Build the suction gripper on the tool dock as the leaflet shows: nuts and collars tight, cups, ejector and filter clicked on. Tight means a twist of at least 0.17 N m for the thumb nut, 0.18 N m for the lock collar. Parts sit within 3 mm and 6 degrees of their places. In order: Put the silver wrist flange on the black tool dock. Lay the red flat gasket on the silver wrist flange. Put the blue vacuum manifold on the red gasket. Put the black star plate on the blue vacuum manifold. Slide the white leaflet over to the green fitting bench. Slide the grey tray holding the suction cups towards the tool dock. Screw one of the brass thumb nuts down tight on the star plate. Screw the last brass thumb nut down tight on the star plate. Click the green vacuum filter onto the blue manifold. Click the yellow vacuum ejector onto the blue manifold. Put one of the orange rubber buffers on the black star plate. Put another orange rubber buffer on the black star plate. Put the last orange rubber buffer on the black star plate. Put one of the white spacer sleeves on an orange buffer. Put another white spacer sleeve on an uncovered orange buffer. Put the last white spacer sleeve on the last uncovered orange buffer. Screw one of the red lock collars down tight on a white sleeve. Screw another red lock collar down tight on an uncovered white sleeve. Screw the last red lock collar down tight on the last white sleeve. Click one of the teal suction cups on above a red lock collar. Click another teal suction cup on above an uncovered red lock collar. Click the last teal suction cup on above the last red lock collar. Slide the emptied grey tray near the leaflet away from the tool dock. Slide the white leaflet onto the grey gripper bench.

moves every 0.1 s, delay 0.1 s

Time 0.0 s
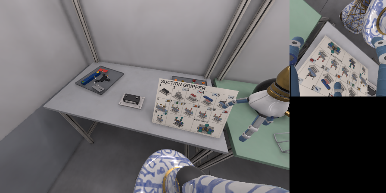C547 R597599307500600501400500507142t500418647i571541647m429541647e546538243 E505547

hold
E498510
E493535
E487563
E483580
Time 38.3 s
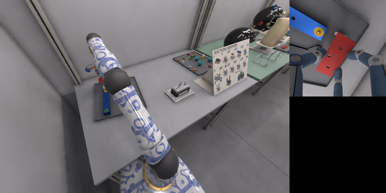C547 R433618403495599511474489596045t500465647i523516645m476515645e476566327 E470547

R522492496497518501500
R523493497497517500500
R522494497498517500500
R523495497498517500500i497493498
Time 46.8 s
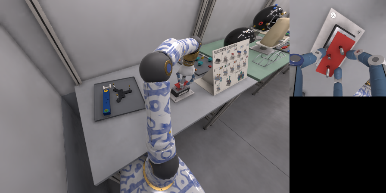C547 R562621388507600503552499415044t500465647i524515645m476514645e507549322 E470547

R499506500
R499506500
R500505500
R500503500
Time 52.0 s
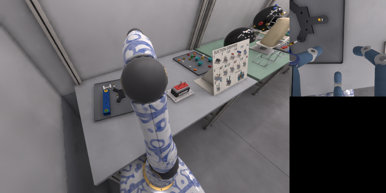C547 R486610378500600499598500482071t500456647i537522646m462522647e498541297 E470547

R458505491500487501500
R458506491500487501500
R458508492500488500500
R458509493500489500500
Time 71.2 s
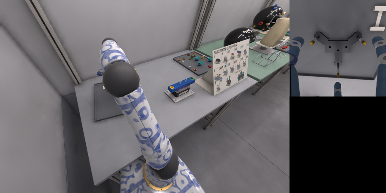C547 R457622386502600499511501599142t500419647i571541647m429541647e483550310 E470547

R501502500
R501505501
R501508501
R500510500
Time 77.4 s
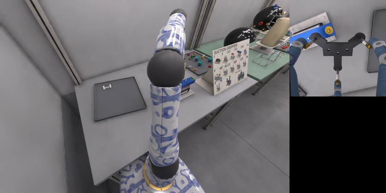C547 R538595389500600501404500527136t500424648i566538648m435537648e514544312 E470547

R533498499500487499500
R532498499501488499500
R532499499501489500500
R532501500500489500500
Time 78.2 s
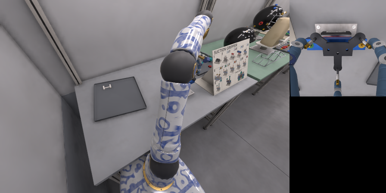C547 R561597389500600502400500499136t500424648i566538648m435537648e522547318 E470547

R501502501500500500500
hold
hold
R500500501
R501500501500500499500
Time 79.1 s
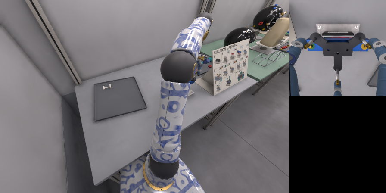C547 R562599390500600502400501499136t500424648i566538648m435537648e523547319 E470547

R500501500
R500501499
R500501499
R500501500
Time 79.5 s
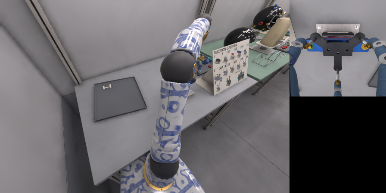C547 R562600390500600502400500499136t500424648i566537648m435537648e522547319 E470547

R500502500
R499503500
R499503500
R500503500
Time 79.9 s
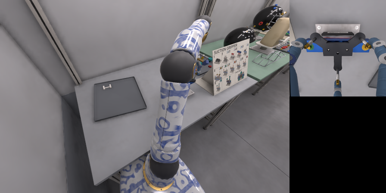C547 R562601390500600502400500499136t500424648i566537648m435537648e522547319 E470547

hold
hold
hold
R500501500
R500502500
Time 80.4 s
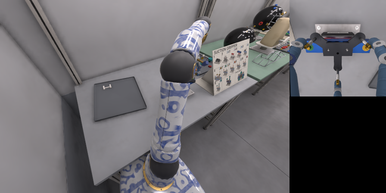C547 R562602390500600502400500499136t500424648i566537648m435537648e522547319 E470547

R500502500
R500503499
R500503499
R500502500
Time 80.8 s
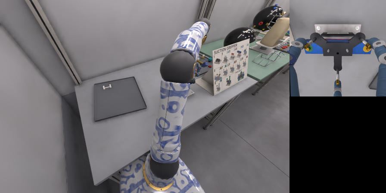C547 R562604390500600502400500499136t500424648i566537648m435537648e522547318 E470547

R500502500
R500503500
R500502500
R500502500
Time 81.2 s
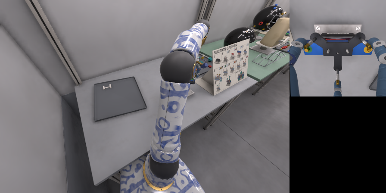C547 R562605390500600502400500499136t500424648i566537648m435538648e522547318 E470547

R500502500
R500502500
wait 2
R500503500t500504501i495497501m504498501
Rt500499500i500500501m500500501
Ri501500500m499500500
Rt500498500i501501500m499500500
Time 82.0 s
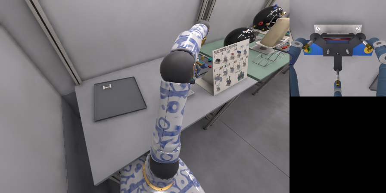C547 R562606390501600502400501499139t500422647i567538648m433538648e522547319 E470547

Rt500498500i501501500m499500500
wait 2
Rt500499500m500501500
Rt500499500i501501500m499501500
Rt500499500
R500497500i501501499m498501499
R499494500i501501499
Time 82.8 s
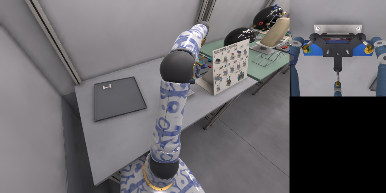C547 R562606390500600502400500499142t500419647i570540647m431540648e522547318 E470547

R499491500
R500488501
R500486500m499501500
R500486500t500499499
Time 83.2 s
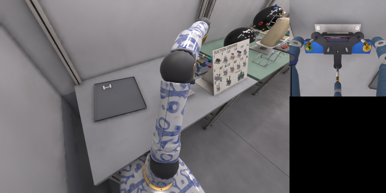C547 R562602390501600502400501499142t500419647i571541647m430540647e522547319 E470547

R500490500
hold
hold
hold
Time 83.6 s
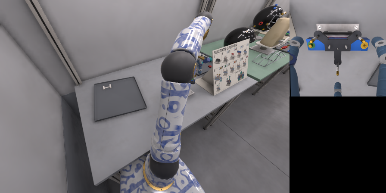C547 R562598390500600502400501499142t500418646i571541646m429541647e523547319 E470547

R500493500t500504500i497498500m503498500
R500486500t500509500i492496500m507496500
R500485501t500513500i490494500m510494499
R500486501t500511500i490494500m509495499
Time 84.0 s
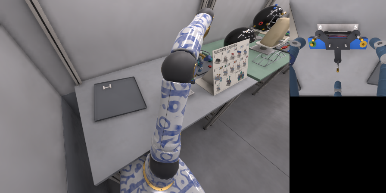C547 R562594390501600502400501499135t500424647i565538647m434538647e523548319 E470547

R500491501499500501500t500508500i490494500m509495500
Rt500506500i490494500m510494500
R500500500500500500500t500505500i490494500m511494500
Rt500505500i492495500m510494500
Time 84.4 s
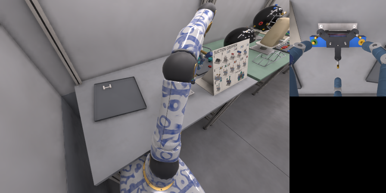C547 R562591391500600502400500499106t500436647i551530647m448530647e524549321 E470547

Rt500506500i496498500m504497500
Rt500508500i497498500m503498500
Rt500501500
Rt500500501i493496500m508496500
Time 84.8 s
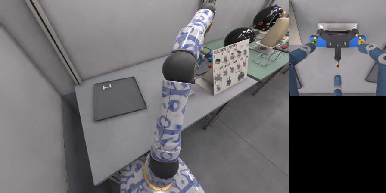C547 R562591391500600502400500499094t500443647i547527647m453527647e524548321 E470547

Rt500500499i499500500m501500500
Rt500501500i499500500m501500500
R499500500t500505500i502502500m497501500
Rt500504500i502501500 B500499500
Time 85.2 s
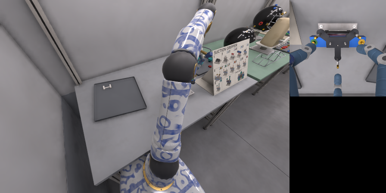C547 R562591391500600502400500499090t500443647i544526647m456526647e524548321 E470547

hold
R499500500 B499498500
R497500499 B499497500
R497499499 B499496500
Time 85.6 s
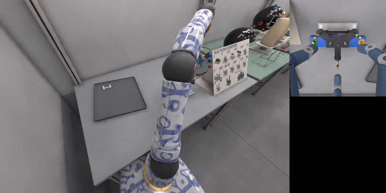C547 R561591390500600502400500499090t500447646i546527647m454526647e524548321 E470547

R497499499 B498496501
R497500499 B497496501
R496500499 B497496501
R495500499 B498495501
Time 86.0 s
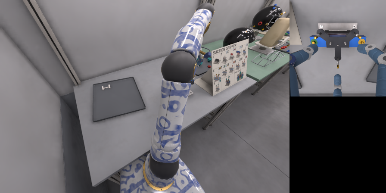C547 R560591390500600502400500499090t500447646i546527647m454526647e523548319 E470547

R495500498 B499495501
R495500498 B499495500
R494499498 B498494500
R494499498 B498493500
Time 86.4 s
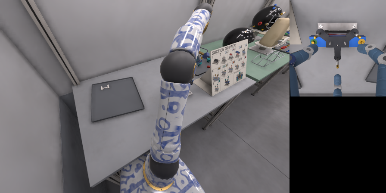C547 R558591389500600502400500499090t500447646i546527647m454526647e522547318 E470547

R494500498 B499493500
R492500498 B499493500
R492500497 B498493500
R493500497 B498492500
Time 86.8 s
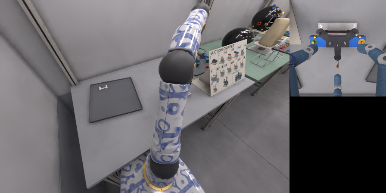C547 R555591388500600502400500499090t500447646i546527647m454526647e521546316 E470547

R491499497 B498491500
R491500498 B498491500
R491500497 B498491500
R490500497 B498490500
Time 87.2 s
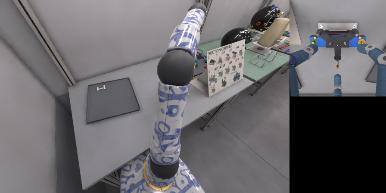C547 R551591387500600502400500499090t500447646i546527647m454526647e519544313 E470547

R490499497 B498490500
R490499496 B498489500
R489500496 B497489500
R490500497 B497489500
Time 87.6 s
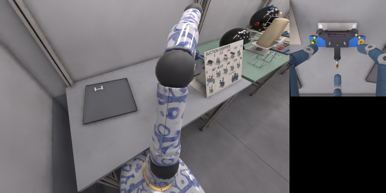C547 R546591385500600502400500499090t500447646i546527647m454526647e518543310 E470547

R489500496 B498489500
R487500496 B498488500
R488500496 B497487500
R488499496 B497487500
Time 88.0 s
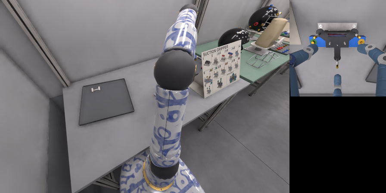C547 R541591384500600502400500499090t500447646i546527647m454526647e516542307 E470547

R487500496 B497487500
R486500496 B497487500
R487499496 B497486500
R487499496 B497486500
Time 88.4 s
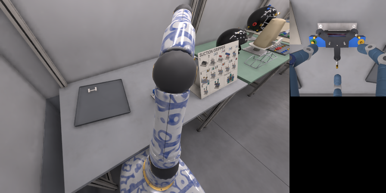C547 R536591382500600502400500499090t500447646i546527647m454526647e515540304 E470547

R486500495 B497486500
R486500495 B497486500
R485500495 B497485500
R486500495 B497485500
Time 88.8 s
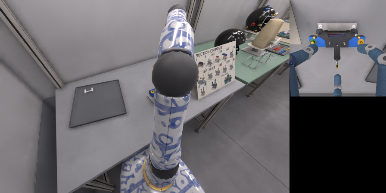C547 R529591380500600502400500499090t500447646i546527647m454526647e514539300 E470547

R485500495 B497485500
R485499496 B496485500
R485500495 B496484500
R485500495 B497484500
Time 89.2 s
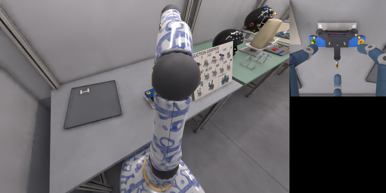C547 R523591378500600502400500499090t500447646i546527647m454526647e514539297 E470547

R484500495 B497484500
R484500495 B496484500
R484499494 B496483500
R484499495 B497483500
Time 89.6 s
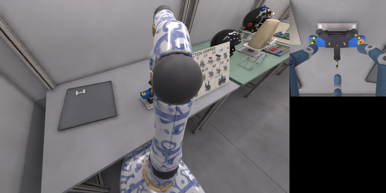C547 R516591376500600502400500499090t500447646i546527647m454526647e513538295 E470547

R484500496 B497484500
R483500495 B496484500
R483500494 B496483500
R484500494 B496482501
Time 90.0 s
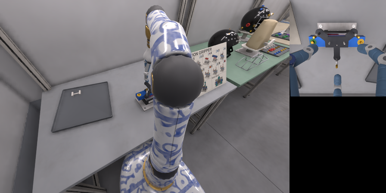C547 R509591374500600502400500499090t500447646i546527647m454526647e513538292 E470547

R484500495 B496483500
R483499494 B496483500
R483499494 B497483500
R483500495 B497483500
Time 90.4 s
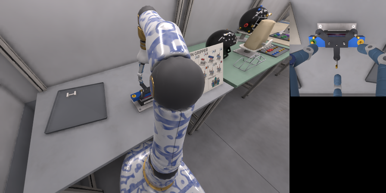C547 R501591371500600502400500499090t500447646i546527647m454526647e512537291 E470547

R483500495 B496483500
R483500494 B496482500
R484500494 B496482500
R483500495 B496483500
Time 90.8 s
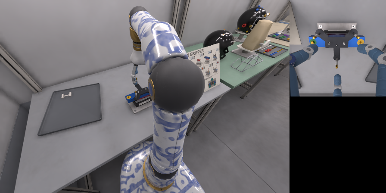C547 R493591368500600502400500499090t500447646i546527647m454526647e513537289 E470547

R483500494 B496483500
R483500495 B496483500
R483500495 B496482500
R483499495 B497483500
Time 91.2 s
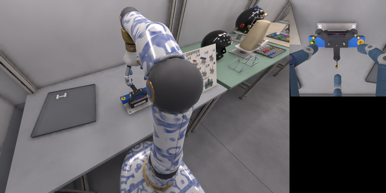C547 R486591366500600502400500499090t500447646i546527647m454526647e512537289 E470547

R484500495 B497483500
R483500495 B496483500
R484500494 B496483500
R484500494 B496483500
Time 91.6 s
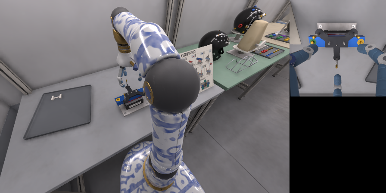C547 R478591364500600502400500499090t500447646i546527647m454526647e510537289 E470547

R484500495 B496483500
R484499495 B497484500
R484500495 B497484500
R484500495 B496484500
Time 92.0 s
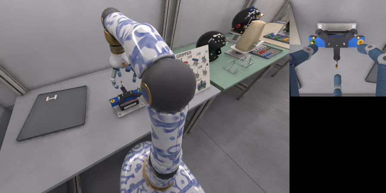C547 R472591362500600502400500499090t500447646i546527647m454526647e509537289 E470547

R485499494 B496484500
R485500495 B497484500
R484501496 B497484500
R485500496 B497485500
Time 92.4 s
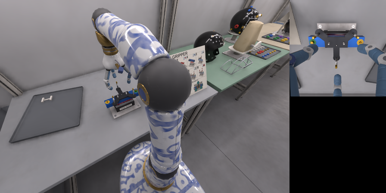C547 R465591359500600502400500499090t500447646i546527647m454526647e507538290 E470547

R485499494 B496485500
R485500495 B496485500
R487500496 B497485500
R486500496 B497486500
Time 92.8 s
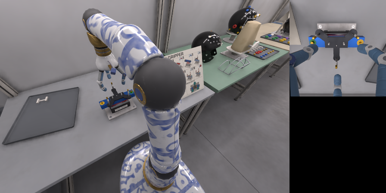C547 R458591357500600502400500499090t500447646i546527647m454526647e505538292 E470547

R486500495 B497486500
R487499495 B497486500
R487500496 B497486501
R487500496 B497487500
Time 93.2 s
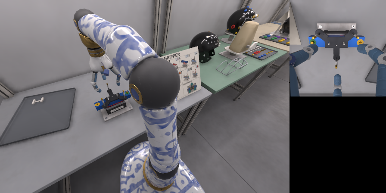C547 R453591355500600502400500499090t500447646i546527647m454526647e503538292 E470547

R487500496 B497487500
R488500497 B497488500
R488500496 B498488500
R489500495 B498488500
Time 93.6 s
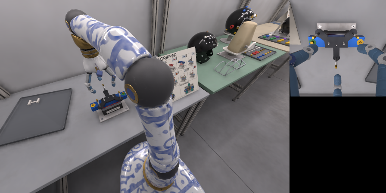C547 R447591354500600502400500499090t500447646i546527647m454526647e501539293 E470547

R489500496 B497488500
R490499497 B497489500
R489500496 B498489500
R489500497e492501499 B498489500
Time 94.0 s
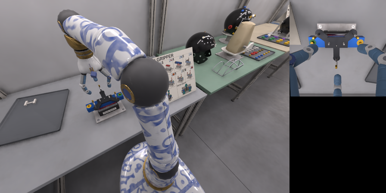C547 R442591352500600502400500499090t500447646i546527647m454526647e499540295 E470547

R490499497 B498490500
R491500496 B498491500
R491501498 B498491500
R492500498 B498491500
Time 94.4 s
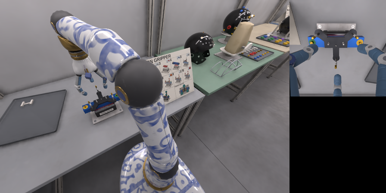C547 R438592350500600502400500499090t500447646i546527647m454526647e496540295 E470547

R493499497 B498492500
R492500497 B498492500
R492500498 B498492500
R494500499 B499493500
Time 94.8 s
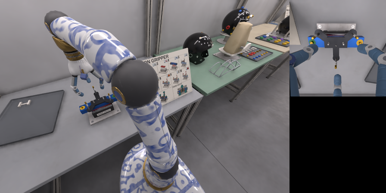C547 R435592349500600502400500499090t500447646i546527647m454526647e494541295 E470547

R494500498 B499494500
R494500498 B499494500
R494499497 B498494500
R495499498 B498494500
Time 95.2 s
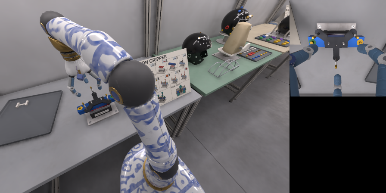C547 R432592348500600502400500499090t500447646i546527647m454526647e492542296 E470547

R496500498 B499495500
R496500499 B500496500
R496500499 B499496500
R497500499 B499497500
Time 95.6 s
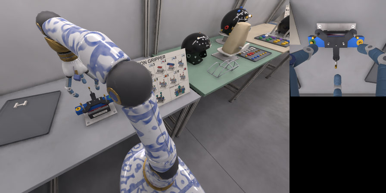C547 R430591348500600502400500499090t500447646i546527647m454526647e491542296 E470547

R498499499 B499497500
R497500500
R499500500 B500498500
hold
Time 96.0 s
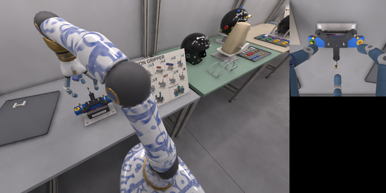C547 R429591347500600502400500499090t500447646i546527647m454526647e490543297 E470547

R499500500
B500499500
hold
hold
